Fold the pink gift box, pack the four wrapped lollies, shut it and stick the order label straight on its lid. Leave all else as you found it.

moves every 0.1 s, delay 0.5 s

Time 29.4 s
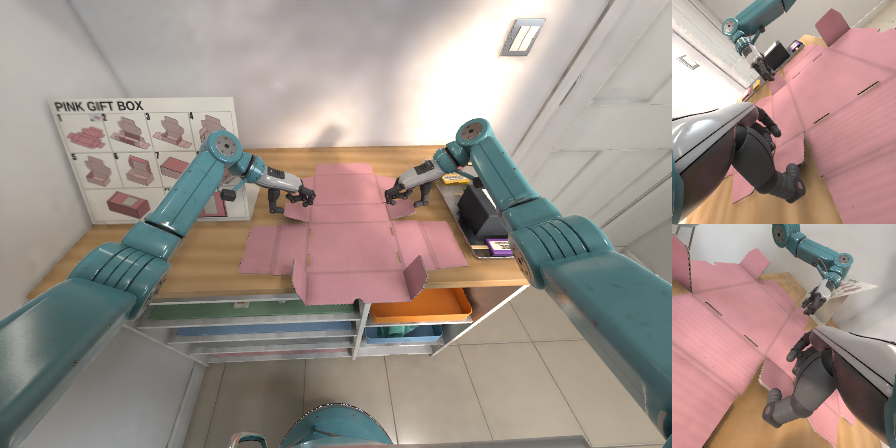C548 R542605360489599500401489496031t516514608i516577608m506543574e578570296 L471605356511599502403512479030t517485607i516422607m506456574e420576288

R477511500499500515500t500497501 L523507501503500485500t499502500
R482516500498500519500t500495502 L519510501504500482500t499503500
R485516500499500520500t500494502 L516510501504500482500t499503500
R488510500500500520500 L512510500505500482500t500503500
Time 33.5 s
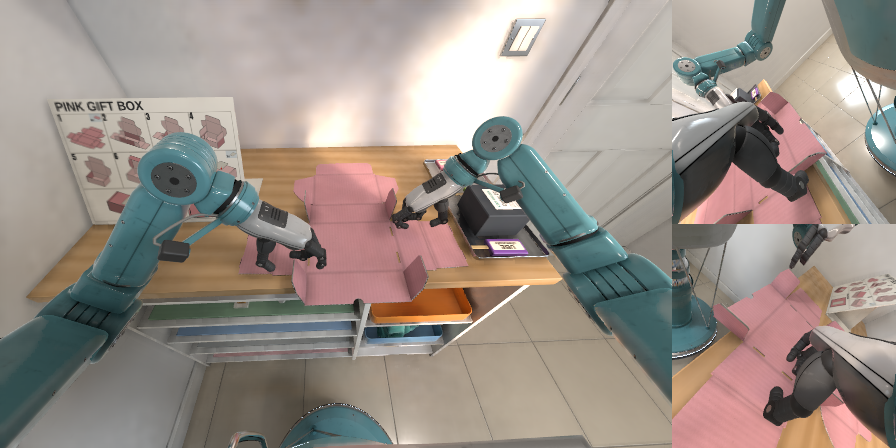C548 R545599333511599501401511496030t516516607i516577608m506543574e597577282 L479588301500600500400500496073t517502624i518399625m504431619e408586276

hold
Ri500501501
Rt501497506i500506508m499501508
Rt504489514i501515516m499506527
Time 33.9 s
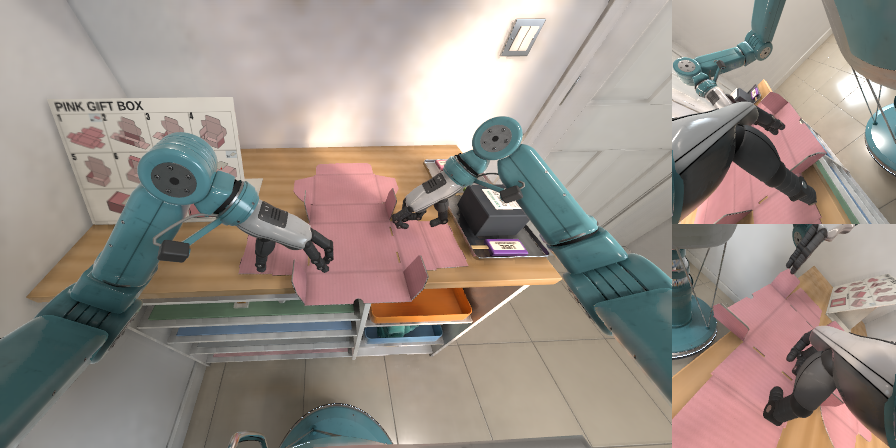C548 R545599333511599501401511496030t516516607i516577608m506543574e597577282 L479588301500600500400500496096t516512623i521399626m504394625e408586276

Rt501480515i503523514m498538547
Rt499477509i504517507m500560540
Rt499485502i502506501m500554521
Rt498494500i502502500m499524503
Rt498497499m499510499
hold
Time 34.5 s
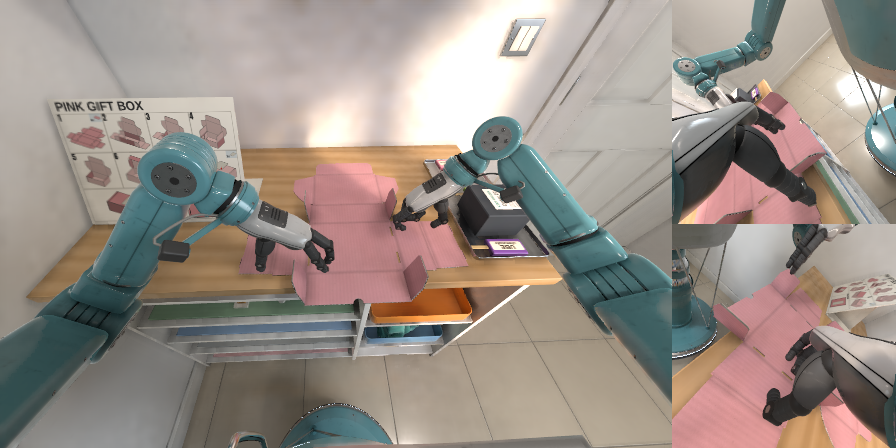C548 R545599333511599501401511496045t518508618i516591621m504545594e597577282 L479588301500600500400500496096t516512623i521399626m504394626e408586276

hold
hold
Rm500501500
hold
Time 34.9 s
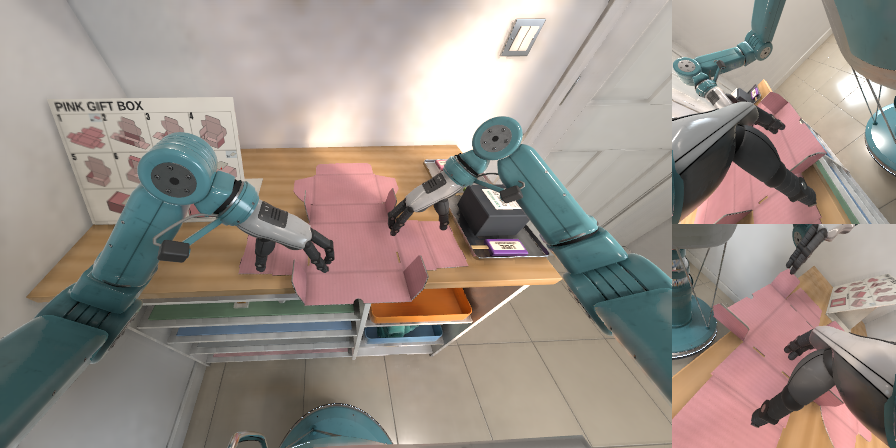C548 R545599333511599501401511496096t516489623i521606624m505601626e597577282 L479588301500600500400500496096t516512623i521399626m504394626e408586276

R500501500t500506502i500497501m500497500 L501501500t500492502i499500500m500503500
R500503500t500512502i500492501m500491500 L501505500t500487502i500505500m500508500
R501506500t500514501i500489501m500488500 L502509500t500485501i500509500m500511500
R501508500t500510500i500488500m500488500 L501511499t499489500m500511500
R501508500t500508499i500489500m500488500 L501511499t499491499i500504498m500511500
R500508500t500510500i500488500m500488500 L501511500t500489500i500506499m500512500
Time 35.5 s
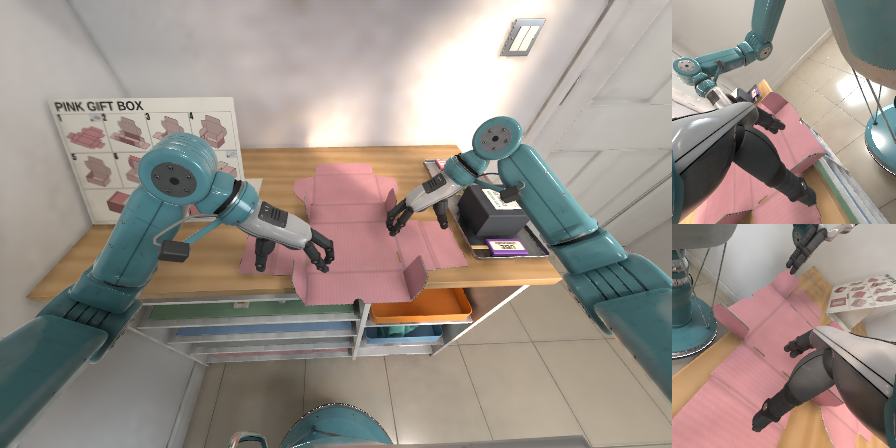C548 R545599333511599501401511496096t515488623i522606624m504606625e597577282 L479588301500600500400500496096t516512623i521399626m504394626e408586276

R500509501t500511500i500488500m500488500 L502511500t500488500i500509500m500512500
R500509500t500511500i500488500m500488500 L502511500t500489500i500511500m500512500
R500508500t500509500i500488500m500488500 L501511501t500491500i500511500m500512500
R500510500t500509500i500489500m500489500 L500513500t500491500i500511500m500513500
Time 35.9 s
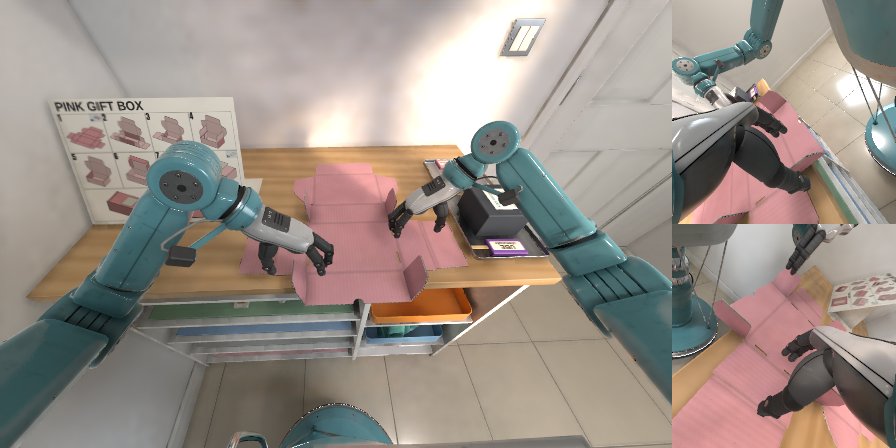C548 R545601333511599501401511496073t515504625i521592625m504592625e597578281 L479592301500600500400500496072t515495625i521409626m504406626e407588274

R500512500t500509500i500494500m500495500 L500515500t500497500i500511500m500506500
R500514500t500504500i500497500m500496500 L500513500t500497500i500507500m500505500
R500513500t500500499m500499500 L500510501t500498499i500503499m500502499
R500508500t501504499i500496499m500497499 L500506501t501489497i500506498m500505498
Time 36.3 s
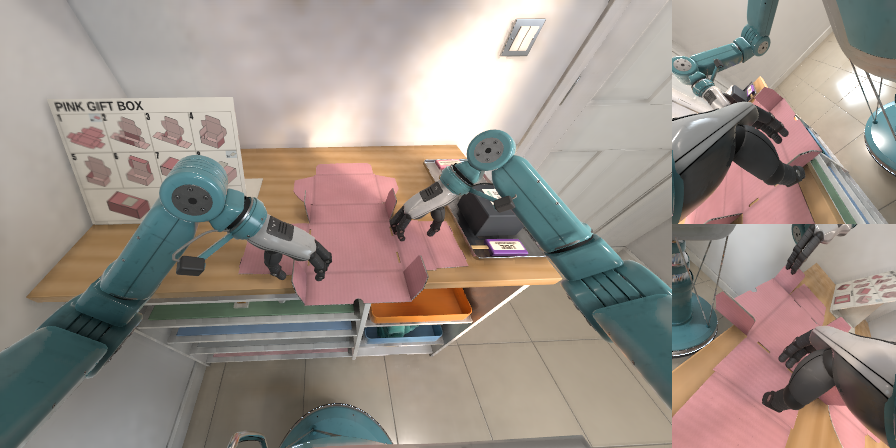C548 R545605333511599501401511496045t515516625i521576626m504576625e597579280 L480597301500600500400500496046t515482625i521420626m504422626e407590272

Rt501510498i499494499m500496499 Lt500499500i500502500m500501500
Rt501514497i499492498m500496499 Lt501494499i500506499m500502500
R503506500 Lt501490497i500508498m500504499
Rt499493502i500505502m500503501 Lt500503501i500497501m500499501
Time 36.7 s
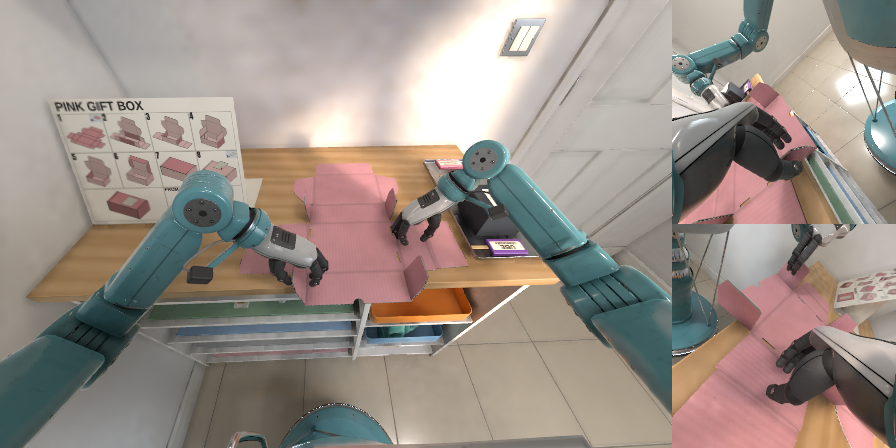C548 R545610333511599501401511496029t515524625i521567625m504568625e597581279 L480602301500600500400500496030t515476625i521431626m504432626e406592269

Ri501510503m500505502 Lm500497501
Ri501511503m499506502 L500499501
Ri501512502 Li500498500
Ri501512502m499505502
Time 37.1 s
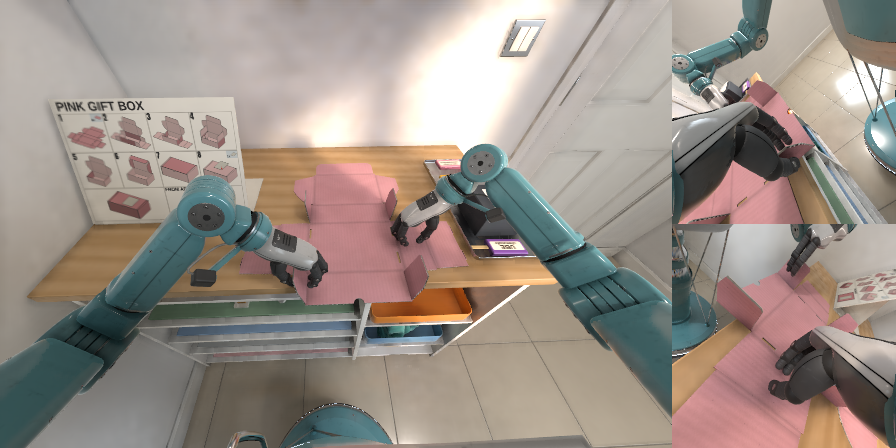C548 R545611333510599501401510496012t516535622i521561624m504564624e597581279 L480603301500600500400500496019t516469623i521437624m504435625e406592269

Ri501513502
hold
Ri501512503 L500500501
Ri501512503m500505502 Lt500494500i500505500m500506500
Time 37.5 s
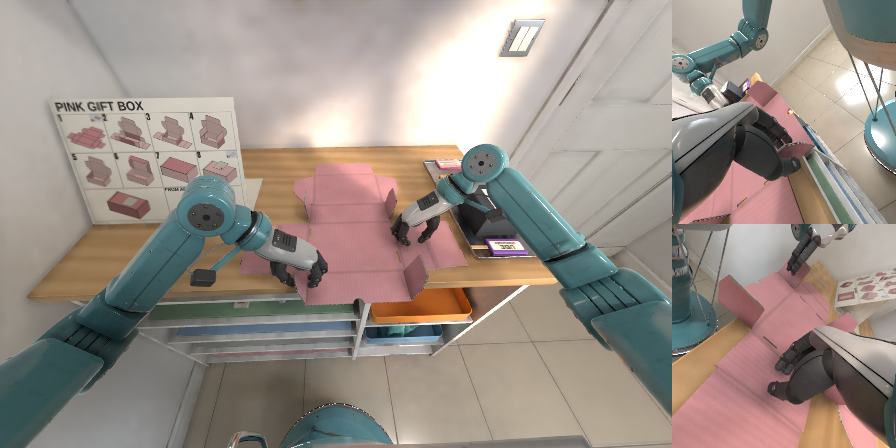C548 R545610333510599501401510496022t515527625i521562624m504566624e597581279 L480603301500600500400500496025t515473624i521433626m504433626e406592269

Ri501513502
Ri501514502 Lt500494500i500505500m500506500
Rm500504502 L500499501t500495500i500505500m500506500
Ri500513502 Lt500495500i500505500m500506500
Ri500514502 Lt500495500i500506500m500506500
Lt500495500i500506500m500506500
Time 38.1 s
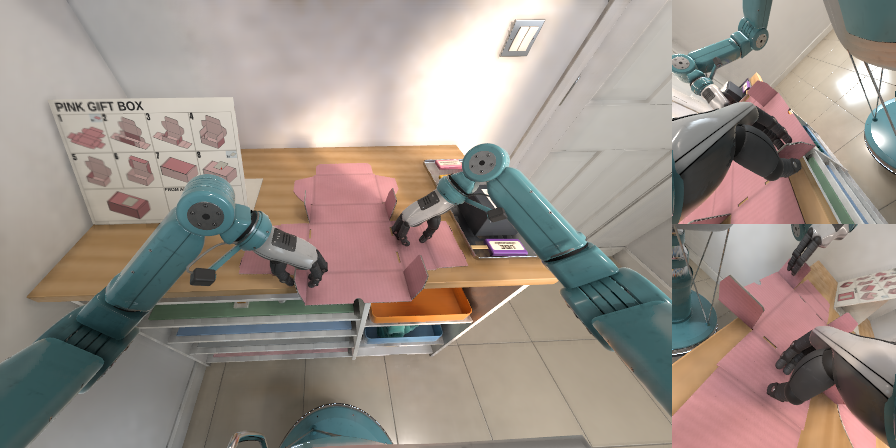C548 R545610333510599501401510496025t515526625i521565625m504567625e597581279 L480603301500600500400500496021t515471625i521435625m504436626e406592269

Lt500495500i500506500m500505500
Lt500499499m500501499
Lt501487495i499508496m500505497
Lt503474488i499515492m501509495
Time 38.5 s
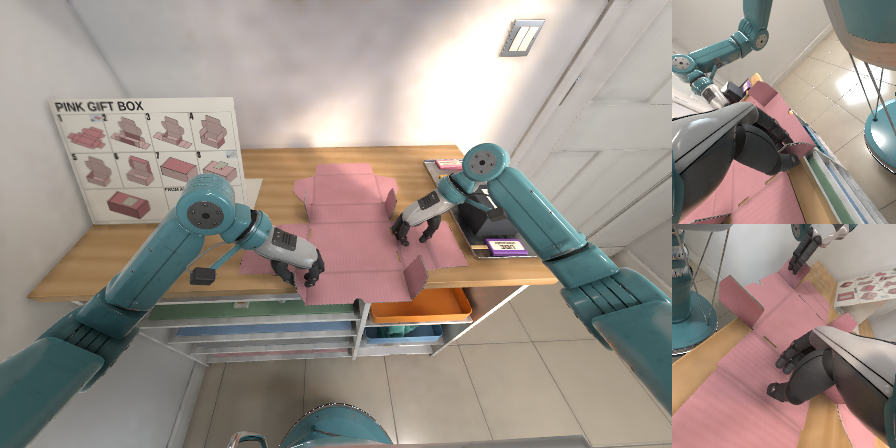C548 R545610333510599501401510496026t515526625i521566625m504567625e597581279 L480603301500600500400500496007t515465625i521441626m504443626e406592269

Lt504466483i499519489m501512494
hold
Ri500513503 Li498519490m500512493
hold
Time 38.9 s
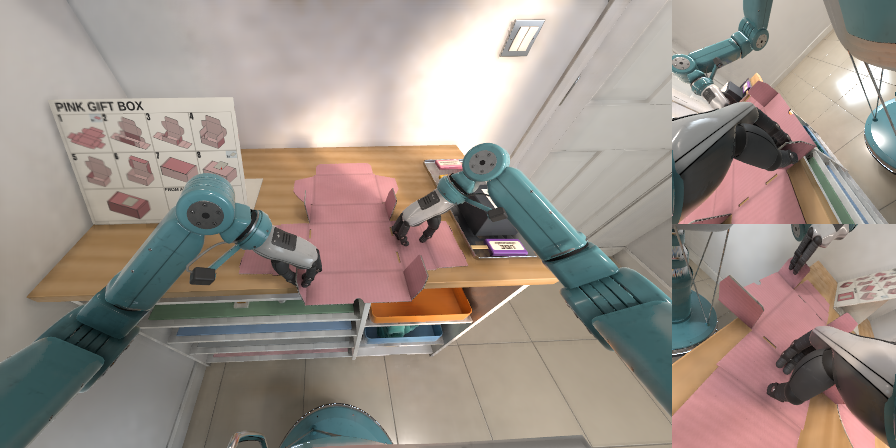C548 R545610333510599501401510496026t515526625i521567625m504567625e597581279 L480603301500600500400500496001t515462625i521447626m504447626e406592269

Ri500513502m500504501
L503490501500499503500
L509473501499499509500
Rm500502500 L516459501499500513500e521459547
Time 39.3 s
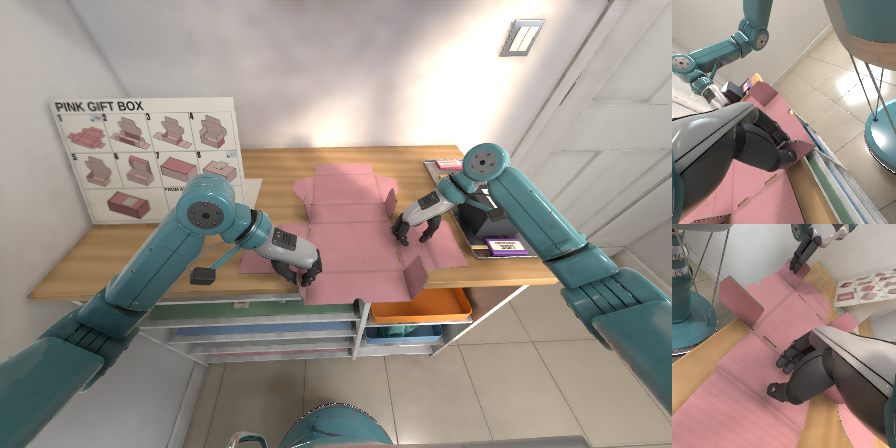C548 R545610333510599501401510496027t515526625i521567625m504567626e597581279 L480603301500600500400500496000t515459624i520448624m505447625e406592269

Rm500501500 L522454501499500515500e521440552
L526455502499500515500e526430547
L531458502499500515500e533427537
Rm500499500 L536461502500500515500e540428527
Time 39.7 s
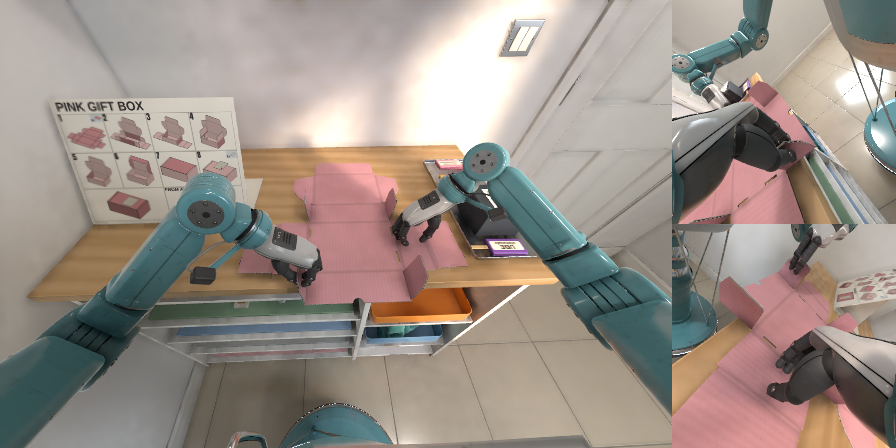C548 R545610333510599501401510496028t515526625i521567626m504569626e597581279 L481600301497600500400497495000t515460624i521448624m503447625e410589275

L539464503500500514500e547427518
R500506500500500501500i500512501 L536470503500500512500e544436508
R502503500500499503500m500499500 L529477503500500509500e536450500
R503496500499500506500m500499500 Le516471498
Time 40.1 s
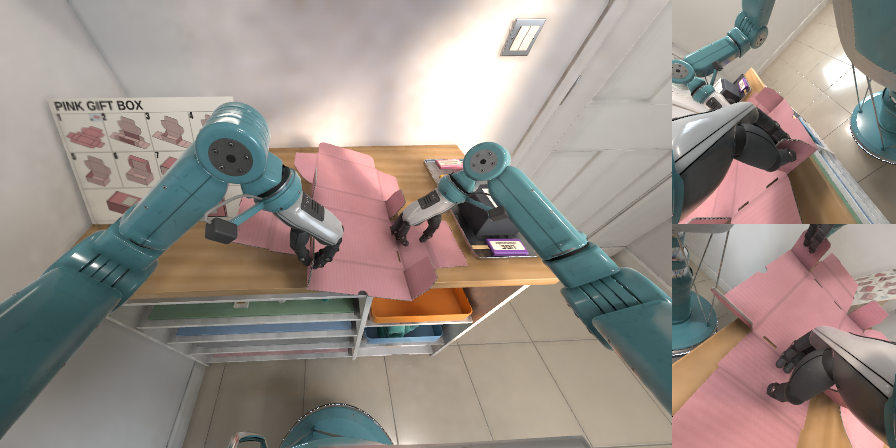C548 R545610333510599501401510496028t515526625i521567626m504570626e597581279 L490581301475597498403475496000t515459624i521448625m503447625e421561294

R503488500499500510500 L496502500501500498500e489491499
R502478499500500512500i501502500 L479516500501500492500e463512500
R499468497500500512500i501498500 L467527498501500487500
R492464491499500508500i500495500 L462534498500500484500e438545491
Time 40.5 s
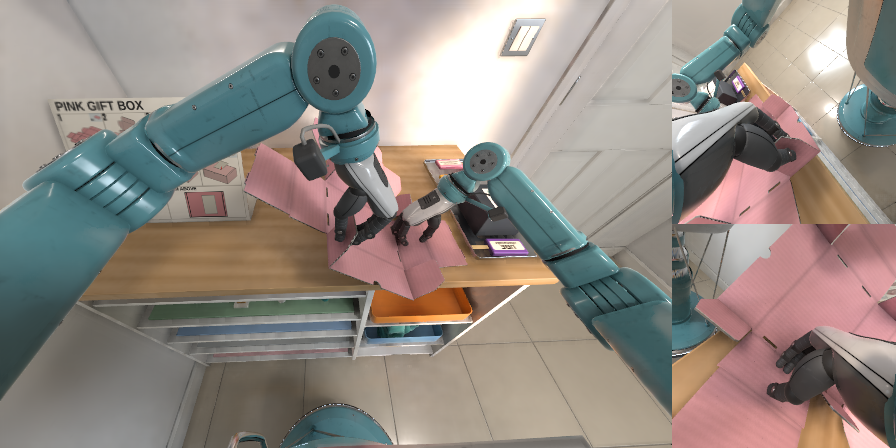C548 R545610333508600501400508496028t515526625i521569626m504569626e598581278 L504567302455589497411455496000t515459624i521447625m503447625e439534298

R484462484500500502500i500492499 L463539499500500484500e439550483
R482468473503500497500i499492499 L467542500501500484500
R487480461507500494500 L472542499501500486500
R492491455510500494500 L477539498500500487500
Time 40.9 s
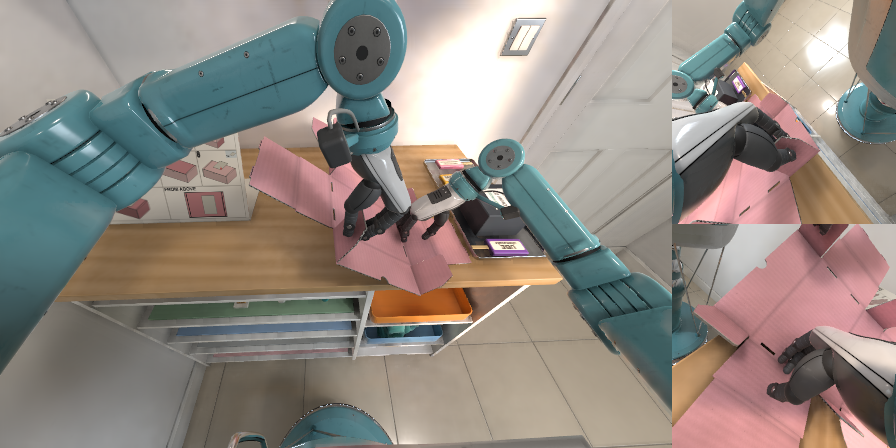C548 R546603332493600500400494496032t515526625i521578627m504568626e600581277 L501569302460592498409460496000t515459624i521447625m503447625e426537298

R496499456511501495500 L483536499500500489500t504470484m502513492
R497502468509500496500 L488530500500500491500
R499502485 L493522499500500494500
R500501497 L496513500500500497500
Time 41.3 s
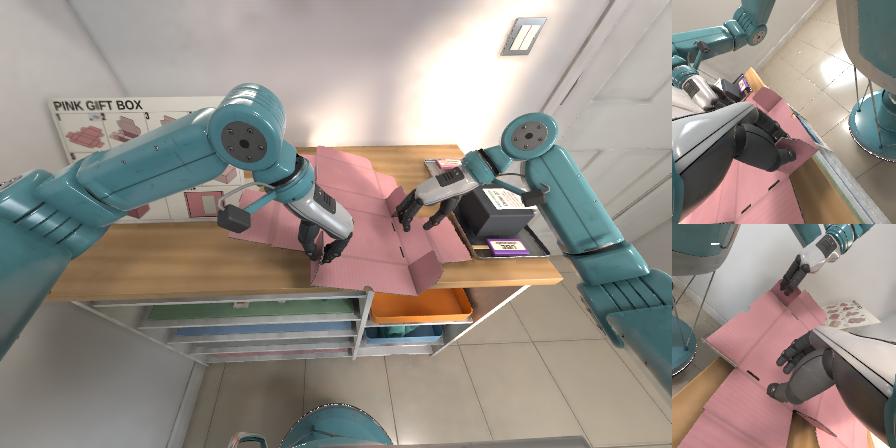C548 R540588324492600503400492495028t515526625i521569626m504568626e603579276 L487586301483598499402483496000t515459624i521447625m503447625e402557288

hold
hold
L500500500500499500500
hold
